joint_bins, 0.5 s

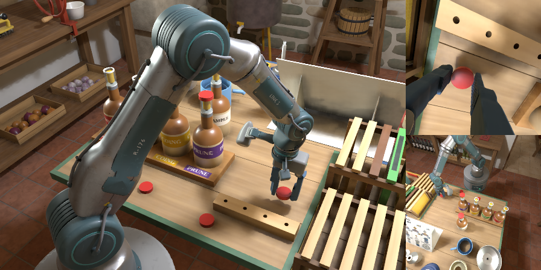R joints 55 34 108 6 41 -38, 340 -413 53, 3 7 -100, 37 93 8, 41. Torso joints 89. Base. Camera -410 -293 829, 79 9 -61, 8 -100 -4

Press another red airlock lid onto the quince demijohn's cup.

128 103 119 125 161 133 89 128 128 128 128
